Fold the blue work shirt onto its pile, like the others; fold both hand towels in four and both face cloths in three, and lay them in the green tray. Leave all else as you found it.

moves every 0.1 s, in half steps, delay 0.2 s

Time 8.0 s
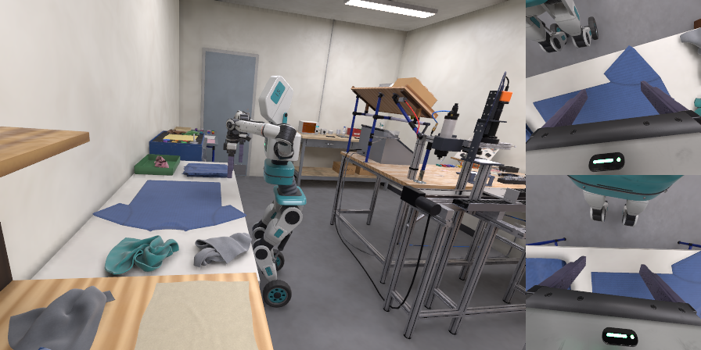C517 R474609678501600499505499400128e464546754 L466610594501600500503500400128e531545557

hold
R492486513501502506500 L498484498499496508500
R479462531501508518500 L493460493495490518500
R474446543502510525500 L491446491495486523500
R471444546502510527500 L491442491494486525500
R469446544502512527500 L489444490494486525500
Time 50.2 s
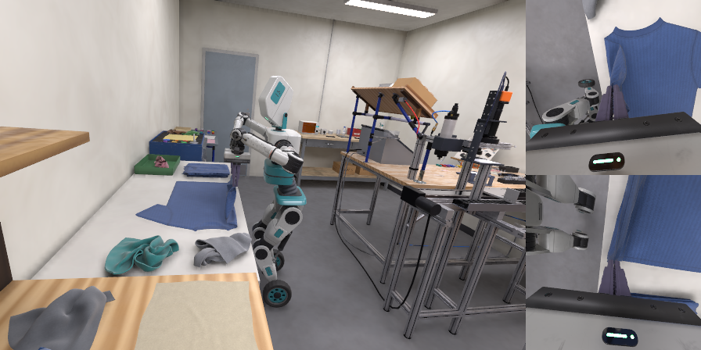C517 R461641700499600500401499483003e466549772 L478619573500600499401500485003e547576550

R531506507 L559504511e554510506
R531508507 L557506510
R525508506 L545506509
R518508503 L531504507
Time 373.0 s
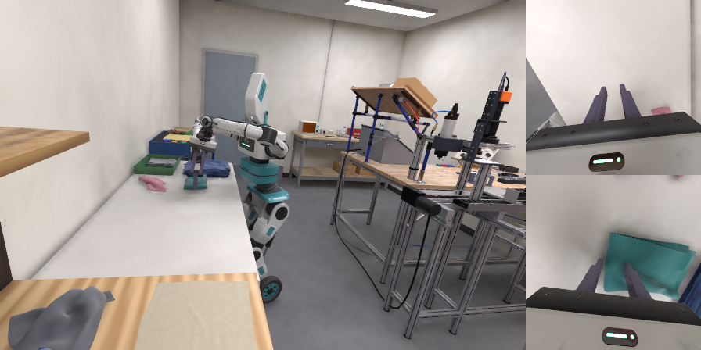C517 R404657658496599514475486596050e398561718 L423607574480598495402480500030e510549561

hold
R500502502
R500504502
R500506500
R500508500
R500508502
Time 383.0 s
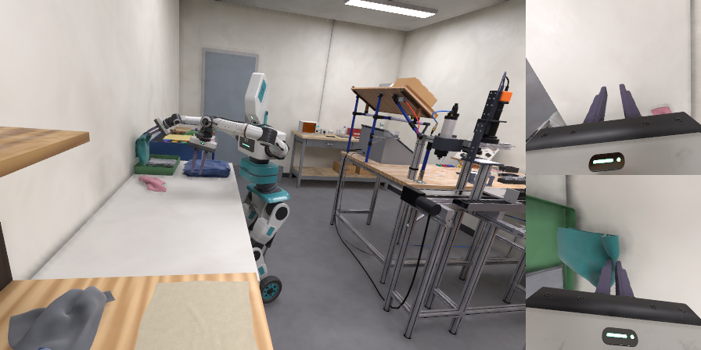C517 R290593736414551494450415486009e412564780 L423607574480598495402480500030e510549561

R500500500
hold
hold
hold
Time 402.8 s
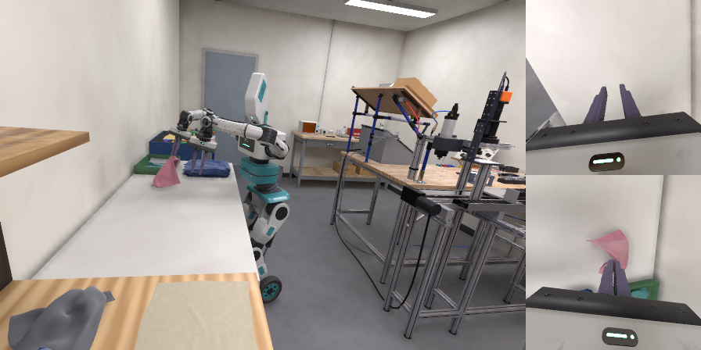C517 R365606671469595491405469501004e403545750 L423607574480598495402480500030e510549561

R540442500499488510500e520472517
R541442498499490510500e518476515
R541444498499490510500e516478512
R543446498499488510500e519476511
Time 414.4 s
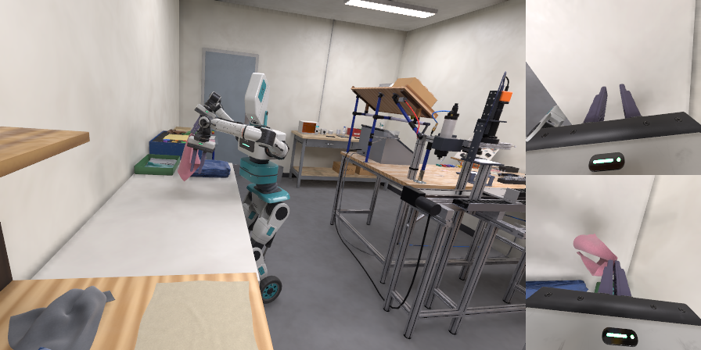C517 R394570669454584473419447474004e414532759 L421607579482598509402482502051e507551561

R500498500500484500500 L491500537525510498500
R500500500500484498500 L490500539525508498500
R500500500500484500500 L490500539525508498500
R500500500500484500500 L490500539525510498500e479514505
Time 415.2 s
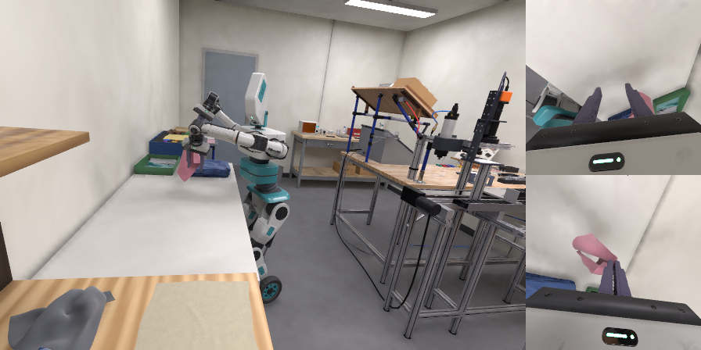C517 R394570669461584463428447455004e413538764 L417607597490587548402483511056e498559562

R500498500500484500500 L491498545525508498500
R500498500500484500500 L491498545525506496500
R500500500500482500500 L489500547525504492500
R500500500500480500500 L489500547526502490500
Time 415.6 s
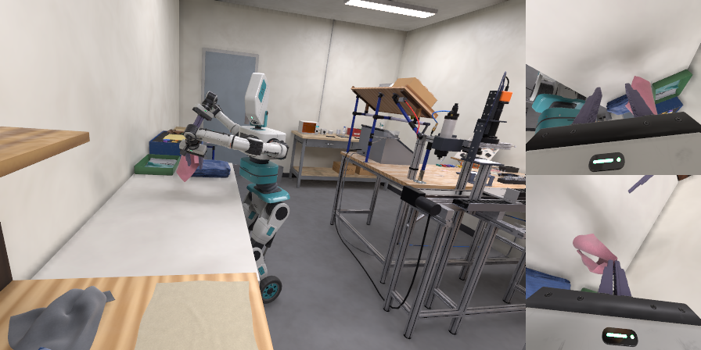C517 R394570669466584459434447447004e413540766 L415606607495577564402483513056e493564564

R500500500500480500500 L491500551526500490500
R502500500500480500500 L492500553524498489500
R500500500500482500500 L490500553523500491500
R500500500500480500500 L490500555525500492500e476546515
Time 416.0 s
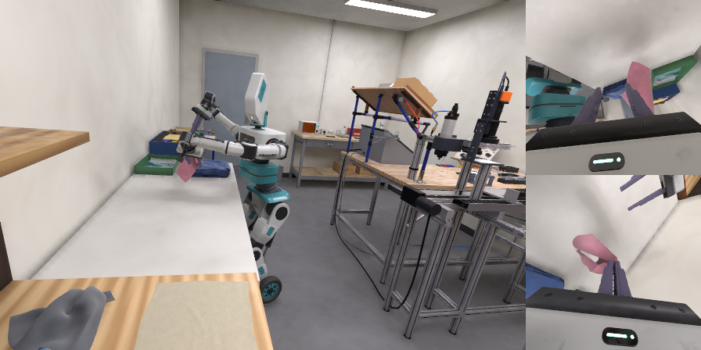C517 R394570669473584454443447437004e412544769 L413606618501563578401489511056e487571567

R500500500500480500500e501508508 L490500557526500490500e479556517
R500500500500480500500 L490500557526500490500e477554521
R500500500500480500500 L491500559526500490500e483552522
R498502500500482500500 L491502559523500491500e482554524
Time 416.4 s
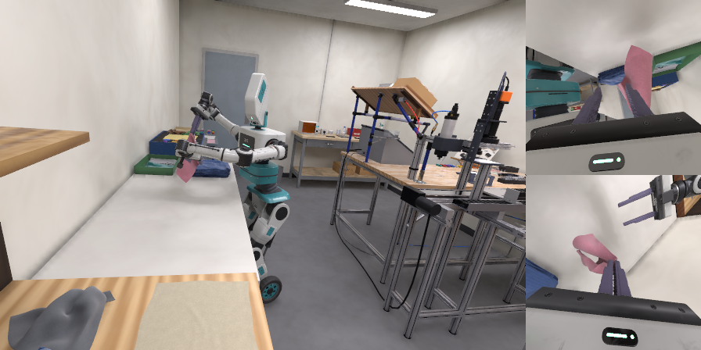C517 R395570668480584450453447429004e412546770 L410606631506547588401494510056e481582571

R500500500500486500500 L491502547519500493500e487544522
R500498500500490500500 L493502531513500494500e491528517
R500500500 L498500516
R500500500500498500500
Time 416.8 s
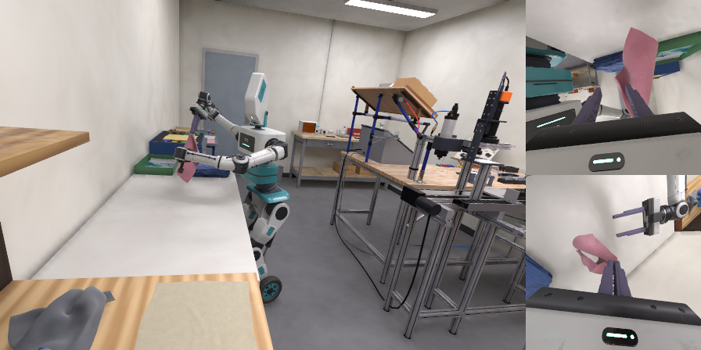C517 R394570668486584448461447425004e411547770 L409607641509533594400499509056e478591576

R502500500
hold
hold
hold
hold
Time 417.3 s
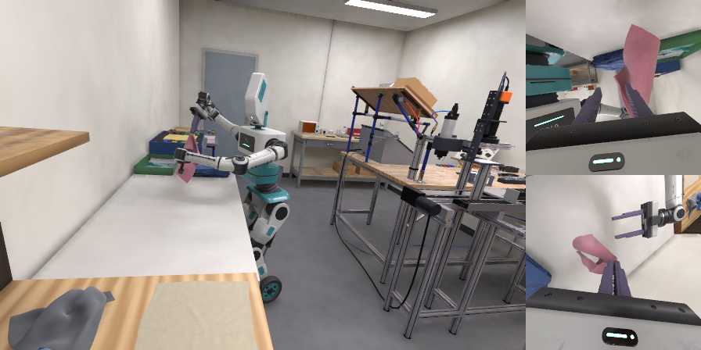C517 R395570668486584448461447424004e411547770 L409606642509533594400499509056e478591576

hold
hold
hold
hold
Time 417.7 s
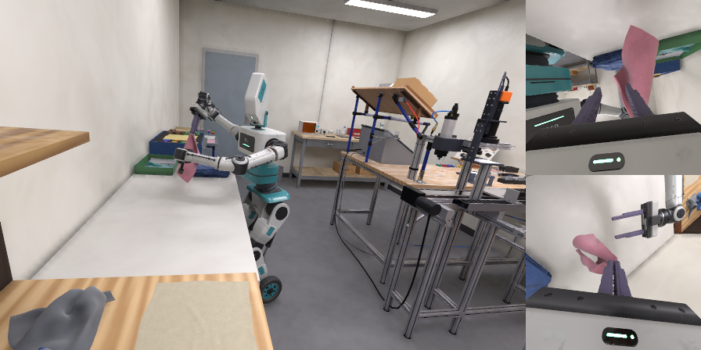C517 R395570668486584448461447424004e411547770 L409606642508533594400499509056e478591576

hold
hold
hold
hold
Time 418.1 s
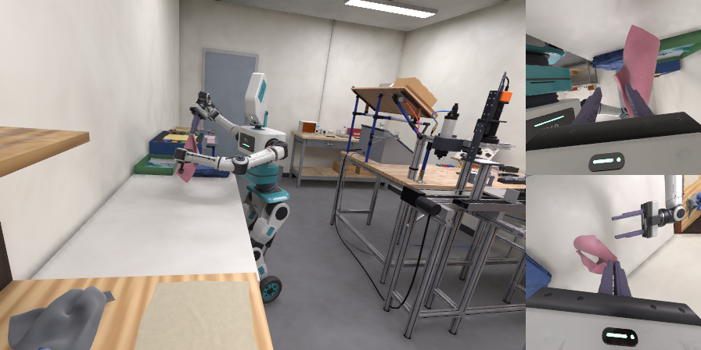C517 R395570668486584448461447424004e411547770 L409606642508533594400499509056e478591576

hold
hold
hold
hold
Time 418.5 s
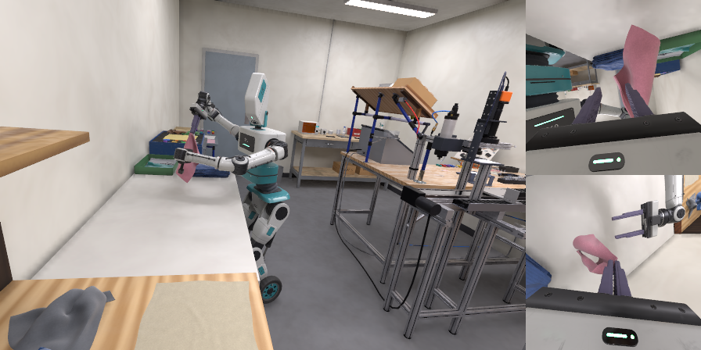C517 R395570668486584448461447424004e411547770 L409606642508533594400499509056e478591576

hold
hold
hold
L500504514502500500482
L502510531
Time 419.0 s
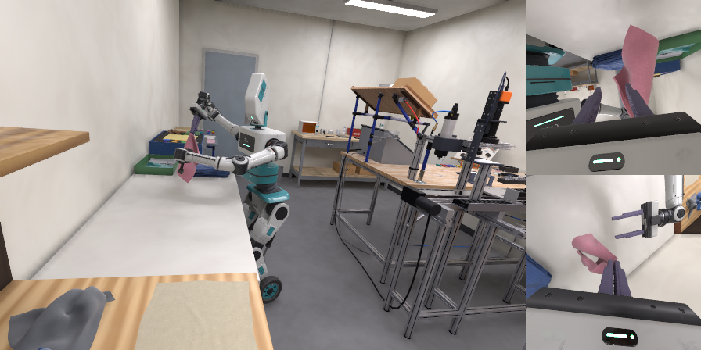C517 R395570668486584448461447424004e411547770 L409606642508533594400499509056e478591576

L504514545
L502516553500498500500
L502518555
L502520553
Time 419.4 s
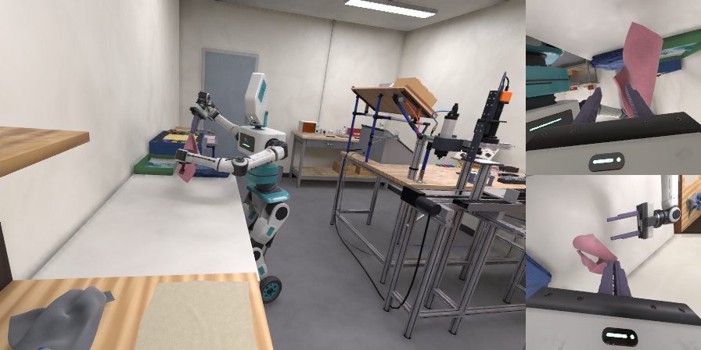C517 R395570668486584448461447424004e411547770 L409609649508532594400499509040e478594577

L502520555e495510509
L502518553
L502512541
L502510529
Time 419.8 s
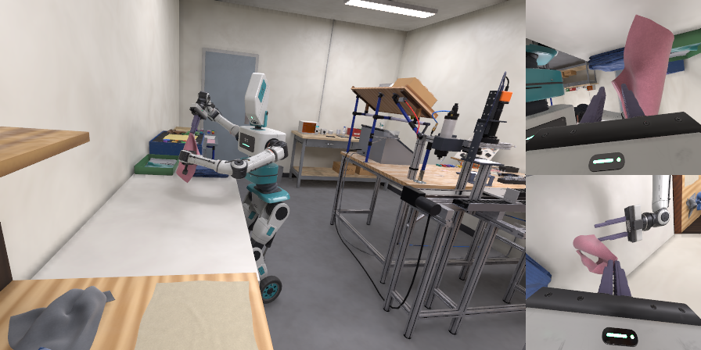C517 R395570668486584448461447424004e411547770 L409613662508532594400499509038e477597579

L502504514
hold
hold
hold
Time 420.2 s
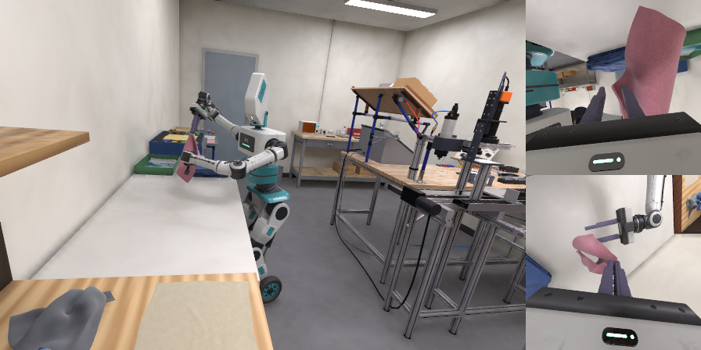C517 R395570668486584448461447424004e411547770 L410615667508532594400499509038e476598580

hold
L500500500500500500462
hold
hold
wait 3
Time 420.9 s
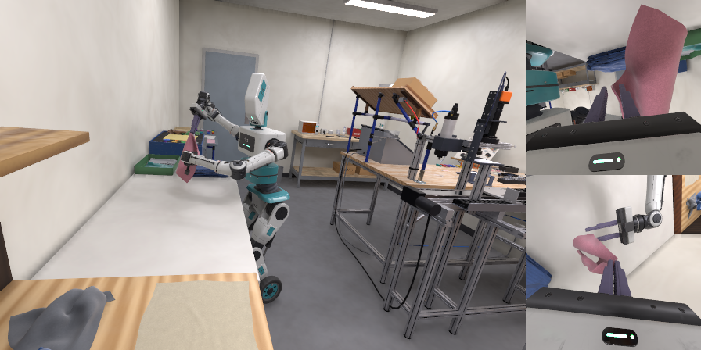C517 R395570668486584448461447424004e411547770 L410615667508532594400499509007e477598580

hold
hold
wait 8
R498502498500506500500 L499496482493496503500
R497506495502512500500 L498492461487492506500
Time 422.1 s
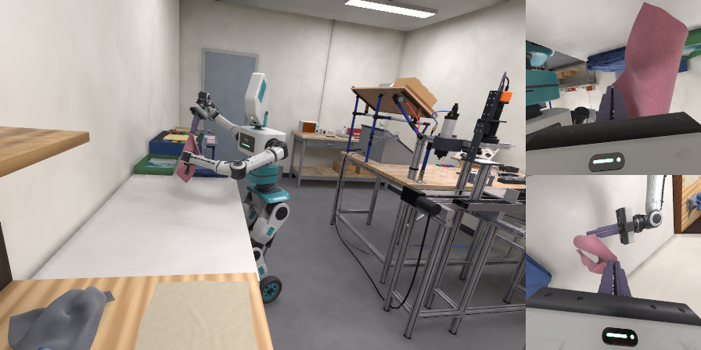C517 R395570668486584448461447424004e411547770 L410615667508532594400499509003e476598580

R499510494502516498500 L496486445480490509500
R497512493502520498500 L495484437476488513500e533454456
R495512493502522498500 L495482437474486512500
R497512492503522496500 L495484437474486512500
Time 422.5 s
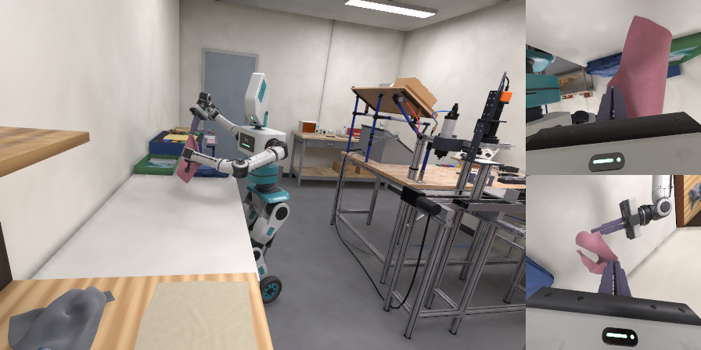C517 R394572667482585451453449428004e411546769 L409613658500543590400494503003e482591572

R497514492503522496500 L493484440474486512500
R495514491503522496500 L492482442476486513500
R495514491502524498500 L492480446474486512500
R495516491502524498500 L489480448474486512500e525454483
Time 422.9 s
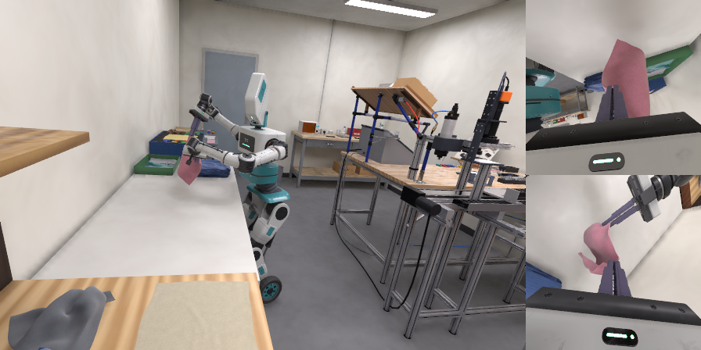C517 R393575666476587456441451436004e410543765 L408609644485559579402484494003e489582565

R495516491503524496500 L489480450473486508500e518450488
R496516489499524496500 L489480452471486506500e511450496
R496518489499526496500 L489478454471486504500e508452499
R496518489498526498500 L488478456471488504500e506454503
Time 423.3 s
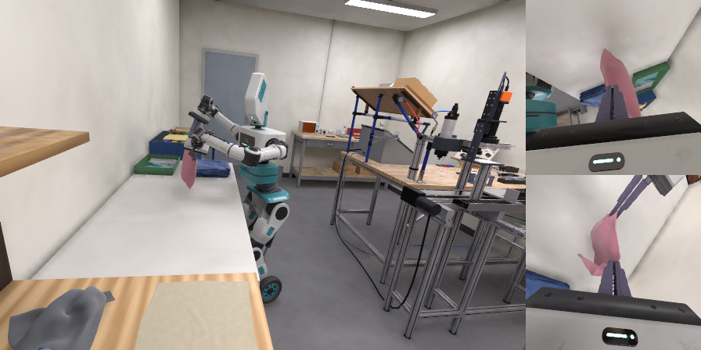C517 R392578664471588463429454447004e410540761 L405604632473572563404475488003e493572563

R496518487498524498500 L486476458471488504500e503452507
R494520487497524495500 L484476459471486504500
R494522487497526495500 L482474459469486504500
R494522487499526496500 L479474461469488504500
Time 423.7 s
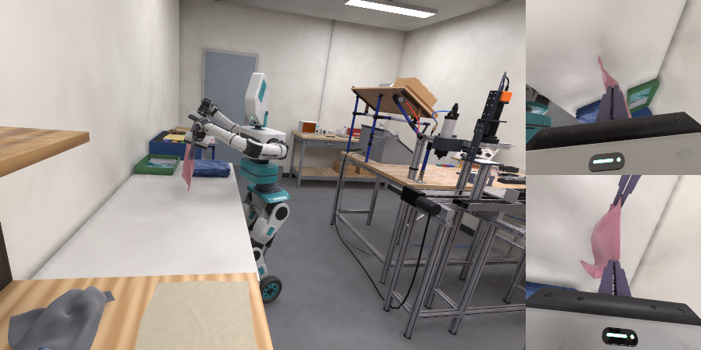C517 R391583661466588468419455463004e409538756 L403599622465583543406469485003e493562564

R494522487498526498500 L479472463471488506500
R494520489498524498500 L481472465473486506500
R493516491498518498500e501490480 L486476474477488505500
R495512495500514498500 L488482482484492502500
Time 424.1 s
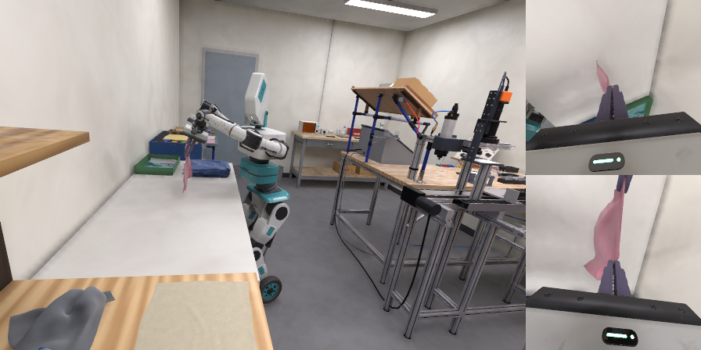C517 R389588658463589473412457480004e408537750 L398593613459589520409462483003e491553568

R498508500 L494490489492496501500
hold
hold
hold
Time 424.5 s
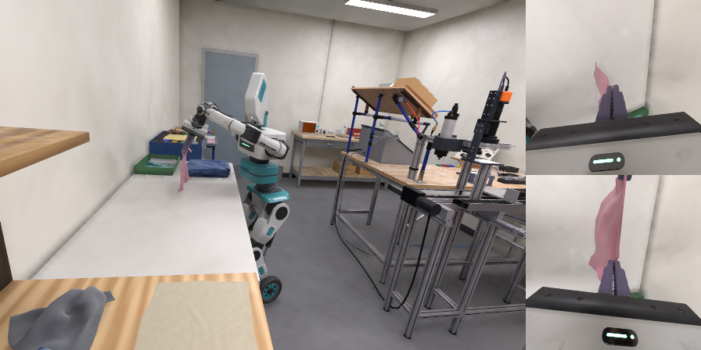C517 R388590657462589475410458488004e408536748 L396590610458590509410459483003e490549571

hold
hold
hold
hold
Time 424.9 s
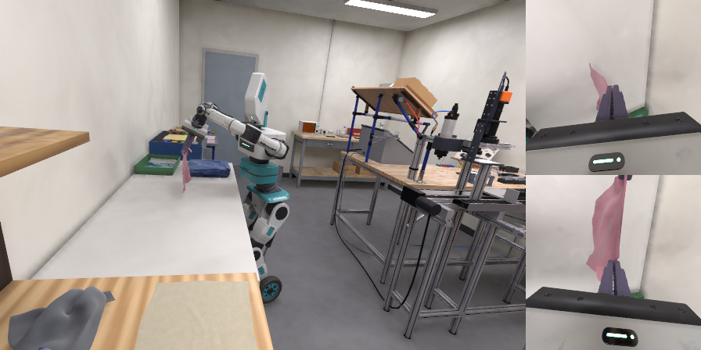C517 R388590657462589475410458488004e408536748 L396590610457590509410459483003e490549571

hold
hold
hold
hold
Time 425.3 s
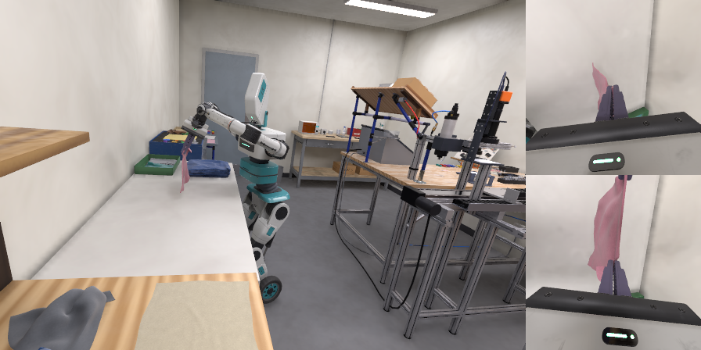C517 R388590657462589475410458488004e408536748 L396590610457590509410459483003e490549571

hold
hold
hold
hold
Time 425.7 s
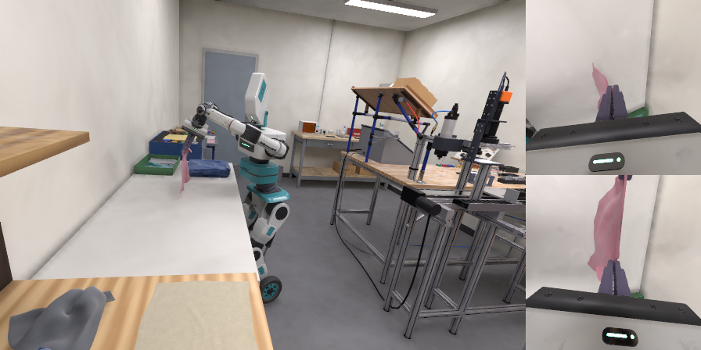C517 R388590657462589475410458488004e408536748 L396590610457590509410459483003e490549571

hold
hold
hold
hold
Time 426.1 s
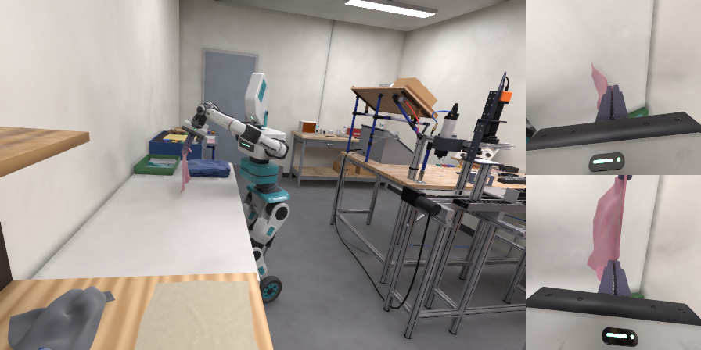C517 R388590657462589475410458488004e408536748 L396590610457590509410459483003e490549571

hold
hold
hold
R516494504503502496500 L517496496500500498500
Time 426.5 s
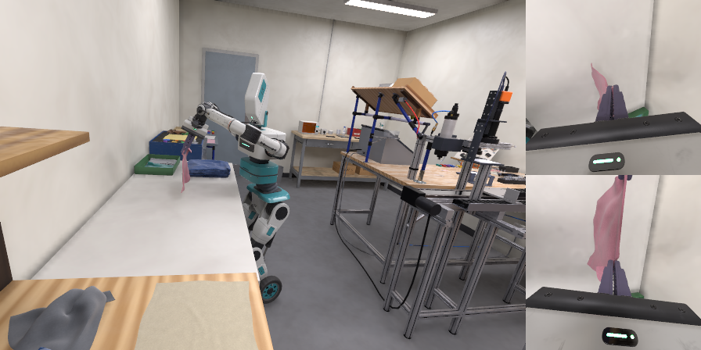C517 R388590657462589475410458488004e408536748 L396590610457590509410459483003e490549571

R532488501503502494500 L535490495501500494500
R549482499503500492500 L551484493501502492500
R561480499504500488500 L559482494501502490500e530486486
R565482497506500489500 L565484495502500488500e532486487
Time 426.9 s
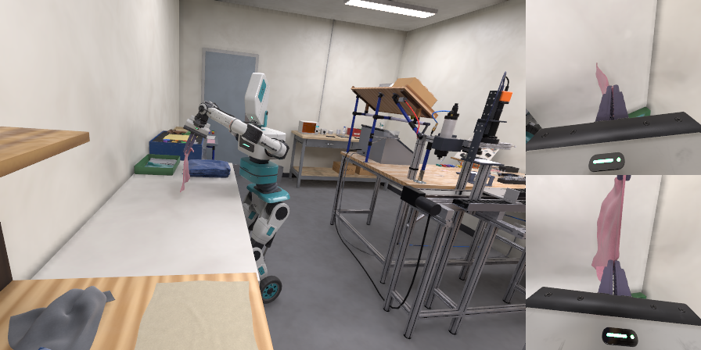C517 R395587656465590476409461488004e409534746 L403588610460591509409462483003e493549569

R567484498506500489500 L569488496502500486500e533492485
R569490496504500488500 L571492496504502486500e533496485
R571494498504498486500 L571496496504502486500
R569498498504498486500 L571500496502502486500
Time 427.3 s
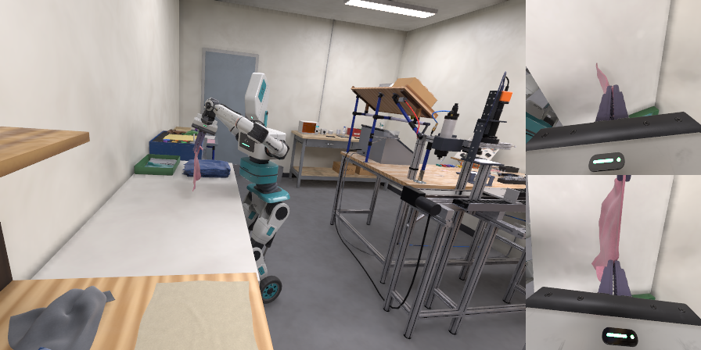C517 R409584655472594478406469488004e411530742 L417585609468594511406470483003e500546566

R569500496502498486500 L572502494502502486500
R569502496502498486500e511484483 L574502495502502486500
R569502496502498486500 L574502495502502486500
R571504498504498484500 L572502494505502482500
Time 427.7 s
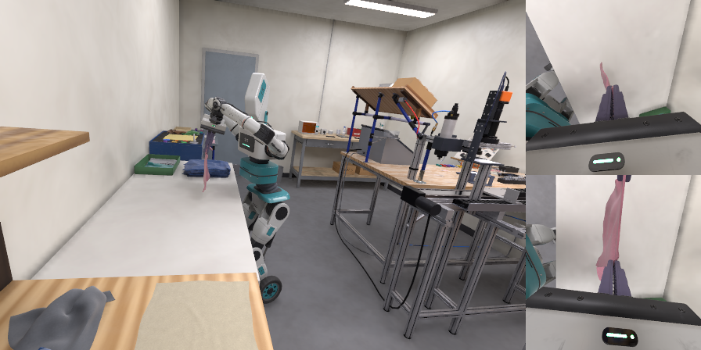C517 R424584654482596479403479486004e413527739 L432585608477596512404479484003e508547562

R568508502505498480500 L567508496505502479500
R550530503503498480500 L549530499503502480500e511508494
R525554506503498482500 L526552502503502482500e501514494
R499560504504498488500 L500560502502502486500
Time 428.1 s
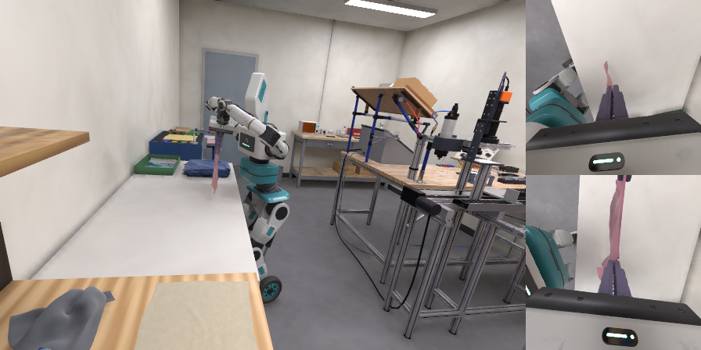C517 R438587653494598481402491485003e413527735 L446588607489598514402491484003e513549560

R478558501503498492500 L480558499501502492500
R464552499501498494500 L464550495503502496500
R454544497501498496500 L454542493503500496500
R450542497 L453542493
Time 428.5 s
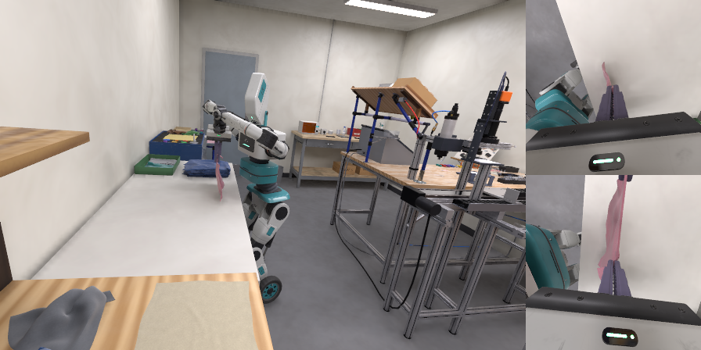C517 R434600653501598482401498484003e408534735 L442600607495599516401498485003e508553559

R452544495e488522502 L453544493
R452546497 L453546493
R452546497 L453548493e470516510
R452548497500500502500 L453550493500500502500e475518508
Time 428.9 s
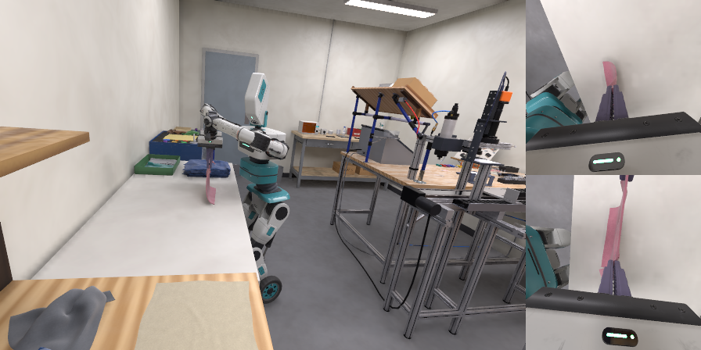C517 R424609651501598482401499484003e404540736 L432610606497599516401499485003e500557562

R452548495 L455548491499500504500e475520508
R452548497501500504500 L455548491e472522510
R452548497 L453548491499500504500e472520512
R452548497 L455550491
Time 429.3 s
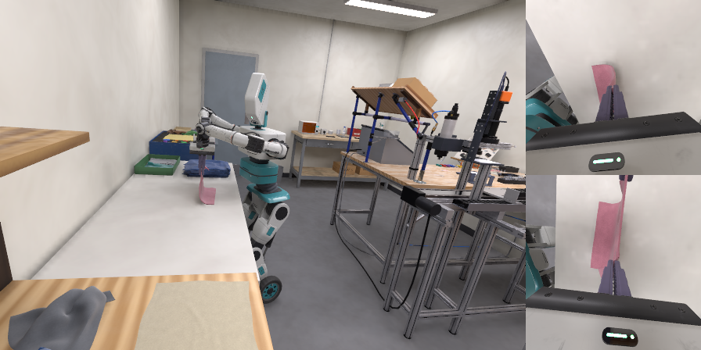C517 R414620650500598482401497485003e401546736 L421620604496599516401498485003e494561564

R452548497500500502500 L454548493499500504500
R452546497499500506500 L453548491
R452546495 L455548491499500504500
R454548495501500506500 L453546491499500506500
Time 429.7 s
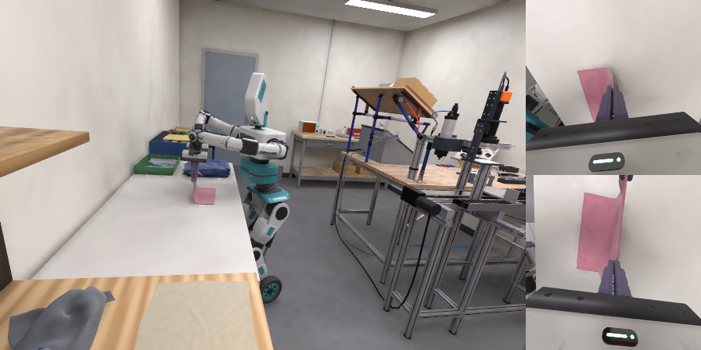C517 R403630648498598481401495485003e399552735 L411630602494599515401496485003e487566567

R454550497501500506500 L453548491499500506500
R452548497499500506500 L455550491499500506500
R452548497499500506500 L455550491499498506500
R452548497e496518487 L455548491499498506500e474522523
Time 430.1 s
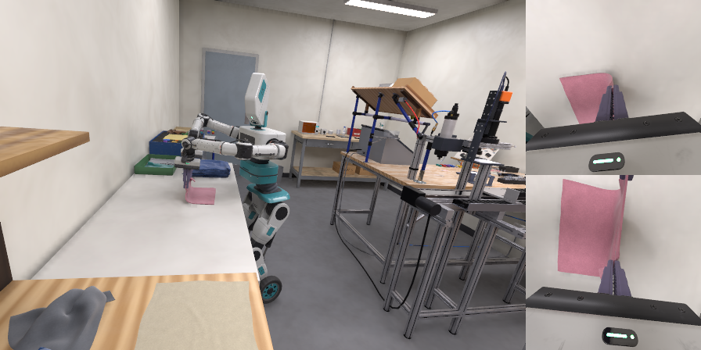C517 R393640647494598481401491485003e397557733 L401641601490598514401492485003e481572572

R452548497501500506500 L455548491499500506500e476522525
R452546497 L453550491499500506500e474528528
R454544497499500506500 L455548491499500506500
R462536498 L463538493499500506500
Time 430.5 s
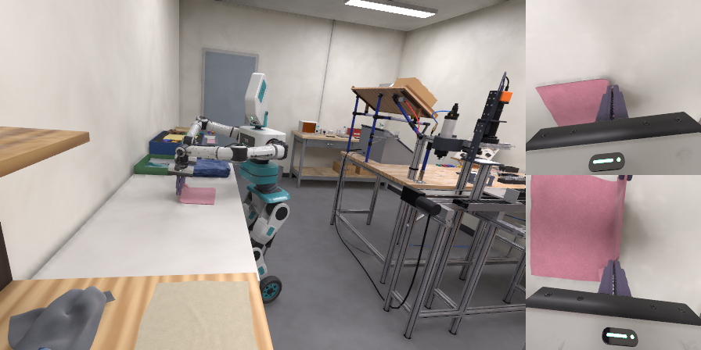C517 R383650645491598481402488485003e396562730 L391651599487598514402489485003e474578578

R474526500501500504500 L475526494
R486514502 L488514496
hold
hold
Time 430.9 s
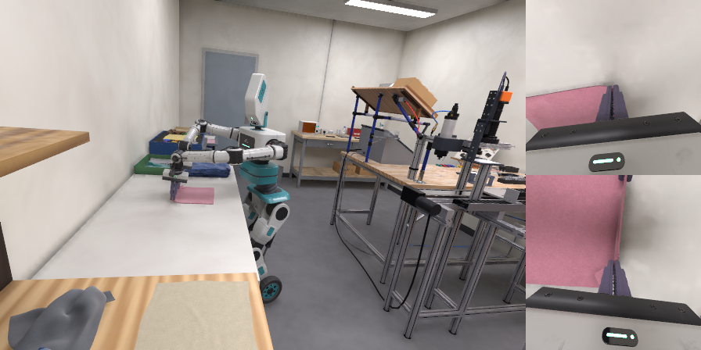C517 R377656644489597480402486486003e396566728 L385657598484598514402487485003e471582583

hold
R497502504502500500529
hold
R499500504
hold
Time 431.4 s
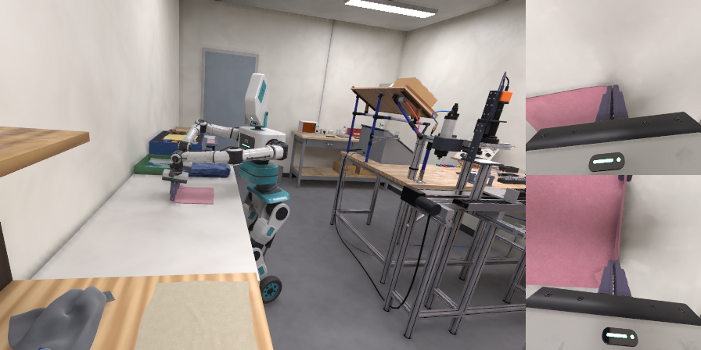C517 R377656644489597480402486486003e396566728 L385657598484598513402486485003e471582583

hold
hold
hold
hold
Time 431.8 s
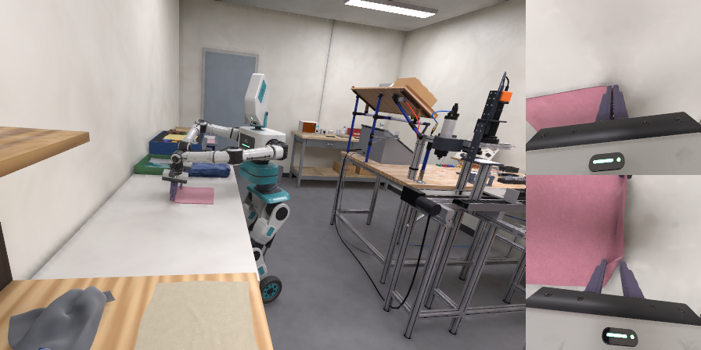C517 R377656645488597481402486486032e396566728 L385657598484598513402486485003e471582582

R496494499500498498500 L500500500
R490486499503498496500
R486474500505498495500
R483462504505498493500
R484458512505498495500
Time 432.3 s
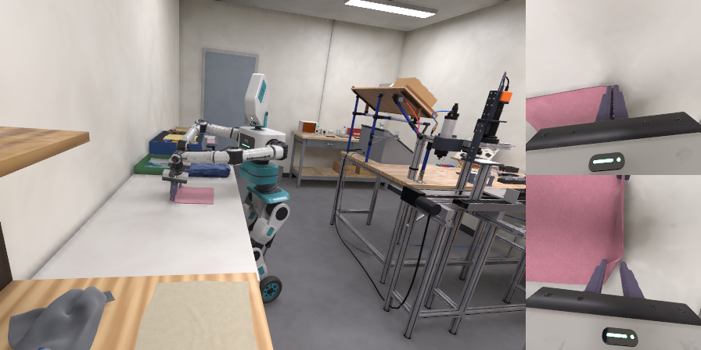C517 R375653645491598483402488484032e396565727 L385657598484598514402486485003e471582582

R486462524507500497500
R490468529
R495478523
R498488516502500500500
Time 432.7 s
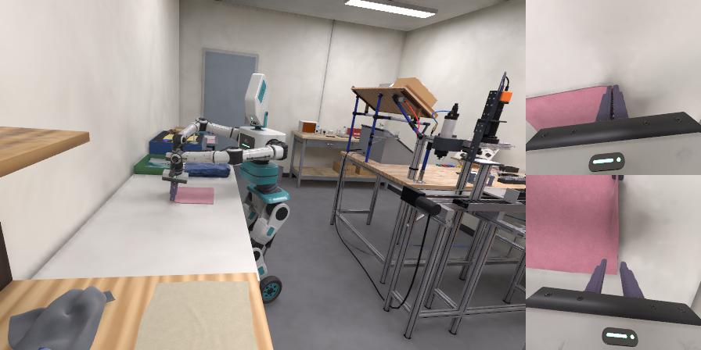C517 R372645649494599486402492483032e396562729 L385657598484598514402486485003e471582582

hold
hold
hold
R497512506501498496503
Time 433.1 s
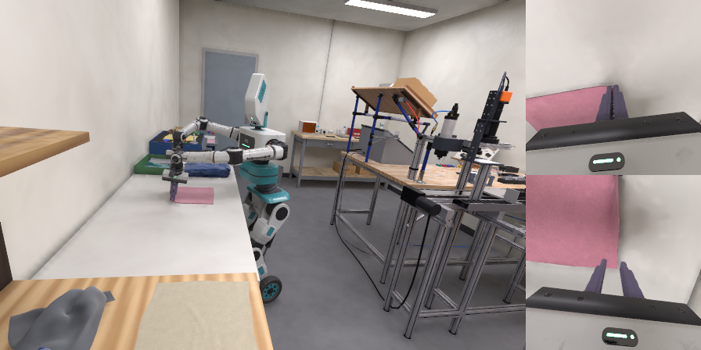C517 R372643651494599487402492483032e396561731 L385657598484598514402486485003e471582582

R492524511501498492500
R490534513503498490500
R492542513504496488500
R495548509503494490495
